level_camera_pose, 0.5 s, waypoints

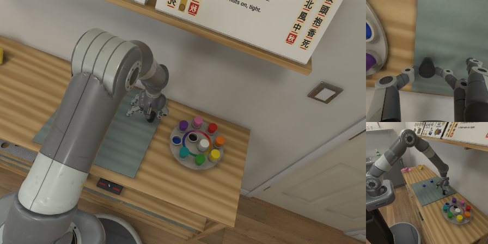R 17 867 600, 2 99 10, -98 0 19, 35, tips 0 -31 175, 30 101 174, 0 27 177, -30 100 174. Base. Camera 926, 16 82 54, 98 -19 0
R504717400502599510402500519035t500500500i500500500m500500500r500500500 B500500500

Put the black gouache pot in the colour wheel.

R504715400502599510402500519020t500513496i500498501m500482494r500495502
